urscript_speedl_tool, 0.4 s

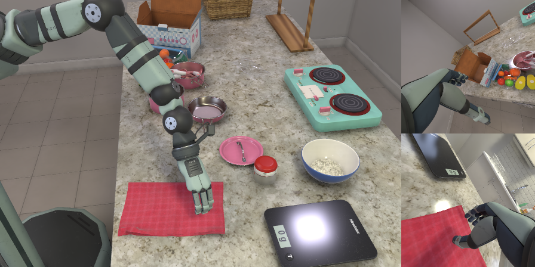R -18 686 598, -1 100 1, 41 1 -91, 46, tips 13 10 105, 17 69 106, 3 69 105, -11 69 103. L -364 296 1271, 0 100 0, -61 0 -79, 81, tips 13 10 103, 18 -89 104, 3 -89 105, -11 -90 102. Camera 741, -2 63 78, 100 3 0

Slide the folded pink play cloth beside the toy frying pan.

speedl(in_tool([-0.026, -0.056, -0.007, -0.01, -0.01, -0.59]), a=5) # right
rq_move(35) # right
set_thumb([0.000, -0.020, 0.000]) # right
set_index([0.000, 0.019, 0.000]) # right
set_middle([0.000, 0.019, 0.000]) # right
set_ring([0.000, 0.019, -0.002]) # right
speedl(in_tool([0.000, 0.000, 0.000, 0.00, 0.00, 0.00]), a=5) # left
rq_move(0) # left
set_thumb([0.000, 0.000, 0.000]) # left
set_index([0.000, 0.000, 0.000]) # left
set_middle([0.000, 0.000, 0.000]) # left
set_ring([0.000, 0.000, 0.000]) # left
